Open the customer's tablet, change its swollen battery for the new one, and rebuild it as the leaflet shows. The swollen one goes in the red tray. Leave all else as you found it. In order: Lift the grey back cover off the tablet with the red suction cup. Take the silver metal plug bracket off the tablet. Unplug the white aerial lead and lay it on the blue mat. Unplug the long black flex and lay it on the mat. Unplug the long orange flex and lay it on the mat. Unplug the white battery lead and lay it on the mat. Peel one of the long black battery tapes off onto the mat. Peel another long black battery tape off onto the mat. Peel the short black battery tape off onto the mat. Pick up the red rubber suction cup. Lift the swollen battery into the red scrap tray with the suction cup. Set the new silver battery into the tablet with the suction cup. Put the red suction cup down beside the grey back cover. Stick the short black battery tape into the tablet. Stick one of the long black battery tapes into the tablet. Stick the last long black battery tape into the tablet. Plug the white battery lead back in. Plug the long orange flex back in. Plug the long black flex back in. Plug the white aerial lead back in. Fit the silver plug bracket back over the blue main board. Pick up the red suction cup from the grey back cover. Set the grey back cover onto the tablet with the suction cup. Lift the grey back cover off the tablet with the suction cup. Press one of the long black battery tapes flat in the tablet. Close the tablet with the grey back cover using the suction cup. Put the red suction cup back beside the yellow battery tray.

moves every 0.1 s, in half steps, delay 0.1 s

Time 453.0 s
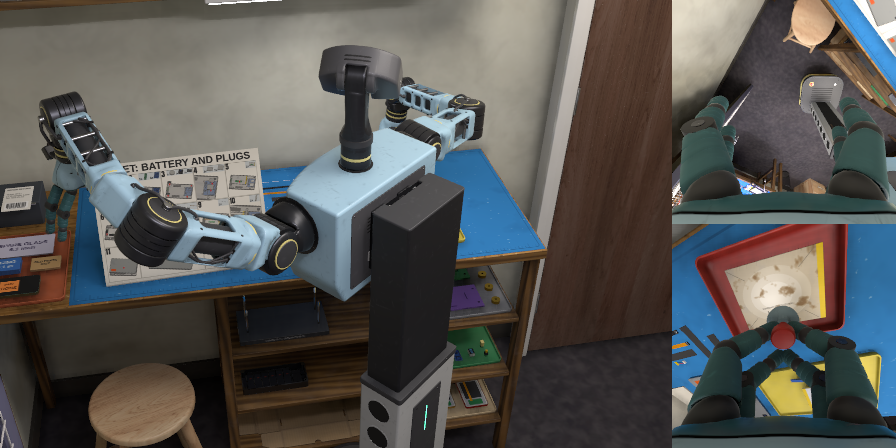C536 R539818774489599499598511485004t519490630i519510630m481504631r481494631e585748708 L384733575501600502564498577112t519566631i519434631m481434631r481566631e430700521

R501484457498538492500e505390505 Le500500500
R501486457496538493500e493392506
R503484456496540493500e488406502
R508484458496542493500
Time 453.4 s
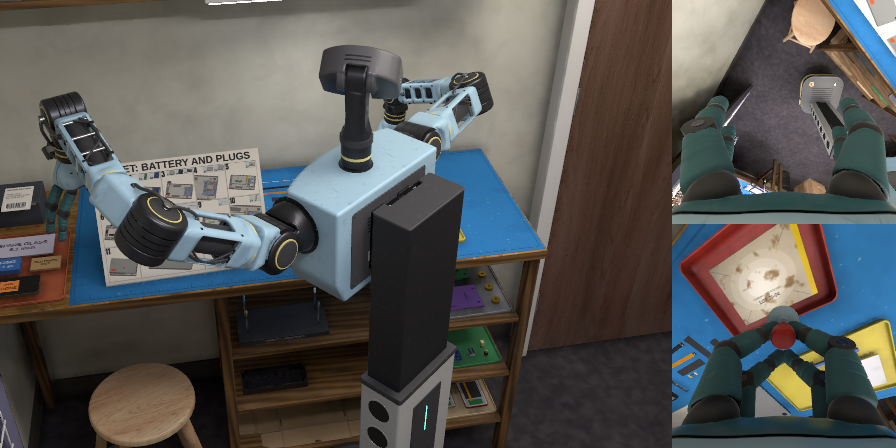C536 R539816768494600500593506463004t519490630i519510630m481504631r481494631e585730709 L384733575501600502564498577112t519566631i519434631m481434631r481566631e430700521

R508486460498542492500
R509486462498540492500
R509490464499540496500
R509492465500540498500
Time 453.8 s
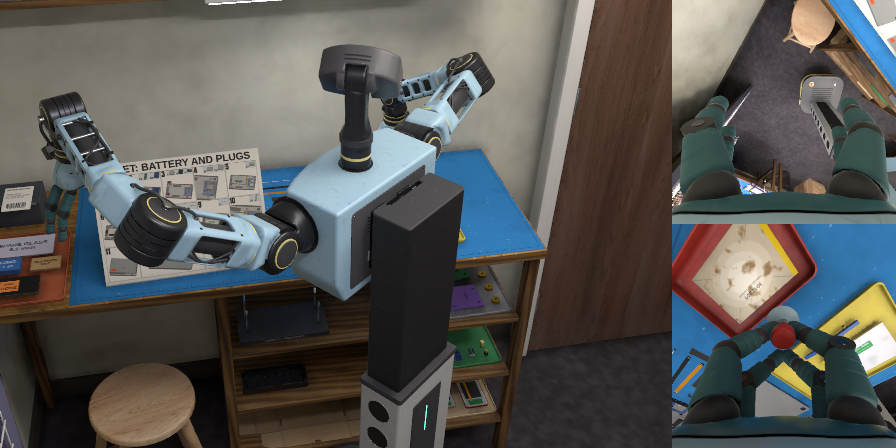C536 R541814762498600501580502440004t519490630i519510630m481504631r481494631e583720708 L384733575501600502564498577112t519566631i519434631m481434631r481566631e430700521

R510494467500540500500
R510496469498540500500
R512496469498540500500
R512496471498542500500
